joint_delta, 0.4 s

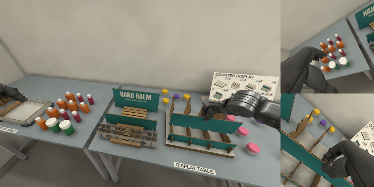R joints 76 82 -80 123 57 -66 57, 415 -366 1045, -2 1 -100, 99 -17 -2, 0, tips 15 38 125, 24 54 125, 6 53 125, -10 43 56, -22 42 51. L joints 68 96 -41 119 90 -78 25, 357 429 1216, 1 0 -100, -100 0 -1, 96, tips 15 12 123, 21 -106 124, 4 -106 125, -13 -107 122, -28 -104 102. Torso joints 387. Base. Head -3 39. Camera 76 -5 1491, 78 -5 -62, -6 -100 0

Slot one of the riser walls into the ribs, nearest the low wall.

R494499497489499518488500t501513496i498494497m500492496r500500500l500500500 B500500500
